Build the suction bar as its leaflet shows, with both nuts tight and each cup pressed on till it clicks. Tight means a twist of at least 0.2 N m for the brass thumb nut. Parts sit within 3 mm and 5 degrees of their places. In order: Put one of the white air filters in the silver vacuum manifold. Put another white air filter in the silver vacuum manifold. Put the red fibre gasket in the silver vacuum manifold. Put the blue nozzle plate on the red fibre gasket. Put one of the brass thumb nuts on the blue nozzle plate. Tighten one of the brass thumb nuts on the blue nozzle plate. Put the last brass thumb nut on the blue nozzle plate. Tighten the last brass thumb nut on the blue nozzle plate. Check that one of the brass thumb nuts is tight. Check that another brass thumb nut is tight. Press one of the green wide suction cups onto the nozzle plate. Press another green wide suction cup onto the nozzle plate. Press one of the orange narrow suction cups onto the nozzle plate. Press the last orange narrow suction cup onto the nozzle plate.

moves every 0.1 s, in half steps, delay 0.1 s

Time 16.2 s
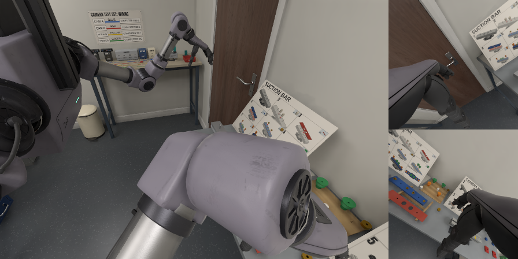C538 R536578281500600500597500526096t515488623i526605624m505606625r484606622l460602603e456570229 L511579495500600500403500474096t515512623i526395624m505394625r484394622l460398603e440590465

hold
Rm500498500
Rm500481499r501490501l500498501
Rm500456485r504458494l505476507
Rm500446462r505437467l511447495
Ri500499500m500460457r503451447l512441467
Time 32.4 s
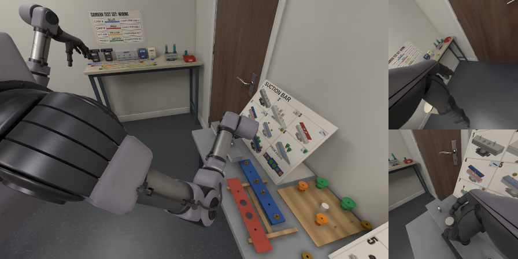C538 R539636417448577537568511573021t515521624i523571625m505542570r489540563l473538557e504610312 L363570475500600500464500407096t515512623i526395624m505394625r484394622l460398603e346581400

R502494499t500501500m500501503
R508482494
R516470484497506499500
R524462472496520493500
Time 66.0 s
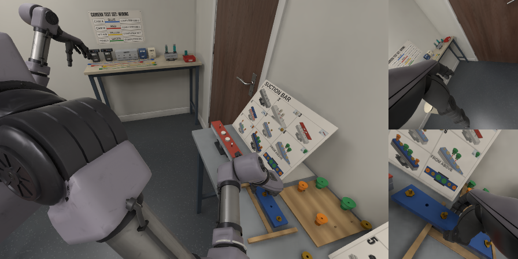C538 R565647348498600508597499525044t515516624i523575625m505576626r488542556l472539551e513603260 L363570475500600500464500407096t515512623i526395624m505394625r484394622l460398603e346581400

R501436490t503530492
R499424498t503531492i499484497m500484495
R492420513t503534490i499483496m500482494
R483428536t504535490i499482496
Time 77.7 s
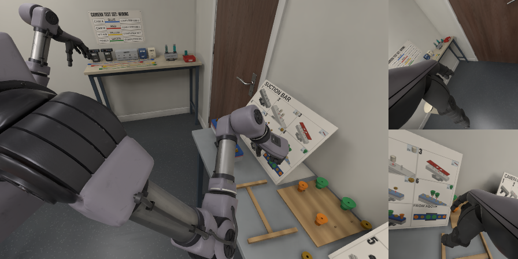C538 R573619361512597523596495473039t515510624i524585626m505543575r489540566l473538559e511610291 L363570475500600500464500407096t515512623i526395624m505394625r484394622l460398603e345581400

R567510445512532492500t500509500i499489500
R574514448512534492500t500508499i499490499m500500499r500500499
R577516453511534495500t500496500i500499500r500499500
R581520455512532497500t500497500i500500501
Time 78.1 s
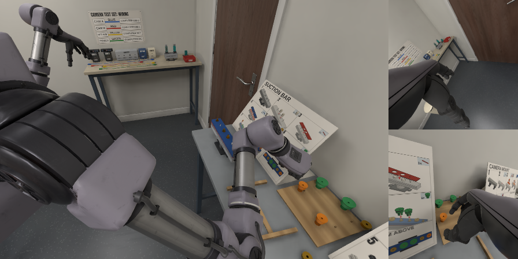C538 R590622349524593527584494446022t515520624i523572625m505543574r489540566l473538559e523600278 L363570475500600500464500407096t515512623i526395624m505394625r484394622l460398603e345581400

R585522455514532496500t500499500i500499500r500500501
R584526453514532496500t501517497i499483496m500500499r500501498l500500499
R583530452515534497500t500503500i500500499m500500501r500501500l500500501
R582532450515532497500m500500501l500500501
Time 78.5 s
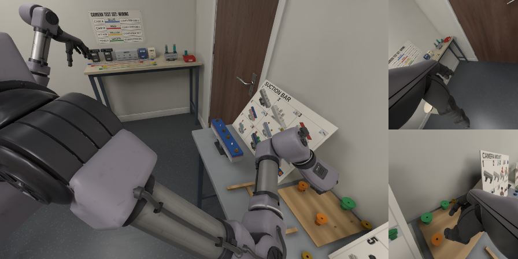C538 R610627339533589530568499427012t516527623i522564624m505543573r489540565l473538559e528595276 L363570475500600500464500407096t515512623i526395624m505394625r484394622l460398603e345581400

R580534447514532496500i501509502
R575536443514532493500
R568538440514532493500
R560538436512530492500
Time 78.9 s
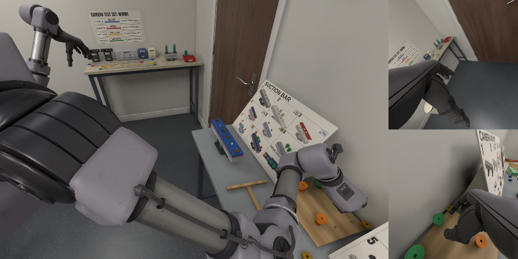C538 R627635326544584531549507413022t515521624i523573626m505543574r489541566l473538560e531592280 L363570475500600500464500407096t515512623i526395624m505394625r484394622l460398603e345581400

R554536437509528492500
R541530446506520494500
R528522459502512496500
R513512477
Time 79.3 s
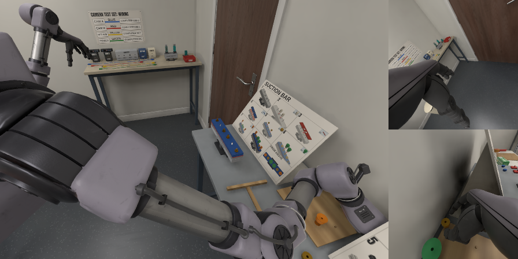C538 R637641314552581528535510407022t515521624i523573626m505543574r489541566l473538560e532591285 L363570475500600500464500407096t515512623i526395624m505394625r484394622l460398603e345581400

hold
R500500500
hold
R501502502
R505514504
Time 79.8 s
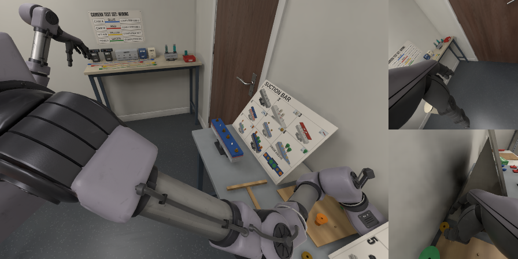C538 R638642313552581527535509407022t515521624i523573626m505543574r489541566l473538560e532591285 L363570475500600500464500407096t515512623i526395624m505394625r484394622l460398603e346581400

R510526508
R512532511
R513532508
R512526507
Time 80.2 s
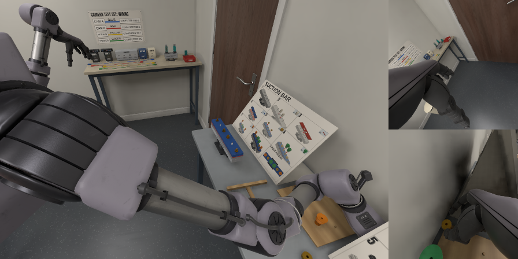C538 R640646314552581527535509407022t515521624i523573626m505543574r489541566l473538560e532591293 L363570475500600500464500407096t515512623i526395624m505394625r484394622l460398603e346581400

R508520504
R502512503
hold
hold
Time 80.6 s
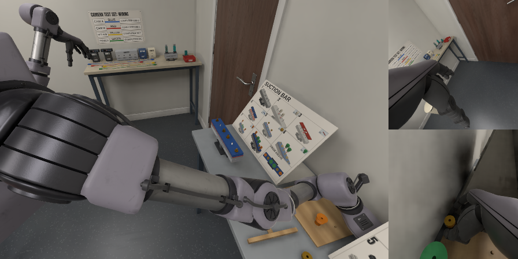C538 R641651316552581527535509407022t515521624i523573626m505543574r489541566l473538560e532589302 L363570475500600500464500407096t515512623i526395624m505394625r484394622l460398603e346581400

Rt500502500i500497500
Rt500505500i500494500
Rt500509500i499491500
Rt500511500i500494500
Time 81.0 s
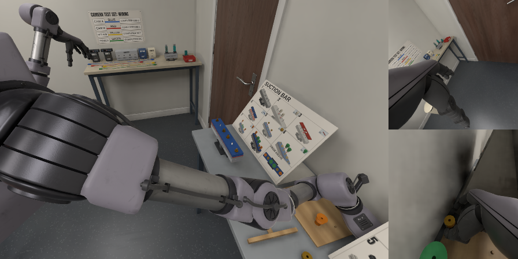C538 R641651316552581527535509407017t515524624i522568626m505543574r489541566l473538560e532589302 L363570475500600500464500407096t515512623i526395624m505394625r484394622l460398603e346581400

R500500500t500504500i500494500
Rt500500499i500496499
Rt500505498i499490497m500500498r500500499l500500499
Rt501511497i499487495m500500497r500500497l500500497
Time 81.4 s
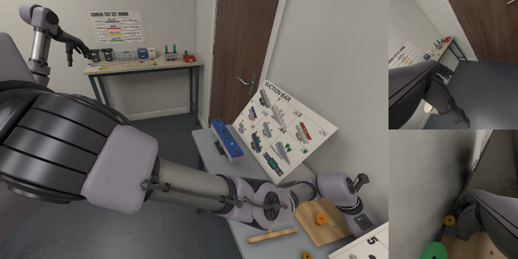C538 R641651316552581527535509407011t515527624i522563626m505543574r489541566l473538560e532589302 L363570475500600500464500407096t515512623i526395624m505394625r484394622l460398603e346581400

Rt500508498i499493498m500500497
Rt501506499i500496499m500500497r500500497l500500497
Rm500500497r500500497l500500498
Rm500500497l500500498
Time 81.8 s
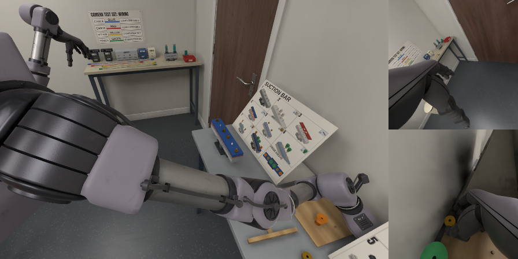C538 R641651316552581527535509407011t515528624i522563626m505544570r489541562l473538556e532589302 L363570475500600500464500407096t515512623i526395624m505394625r484394622l460398603e346581400

Ri500494498m500500497r500500497l500500498
hold
Rm500501498r500501498l500501499
hold
hold
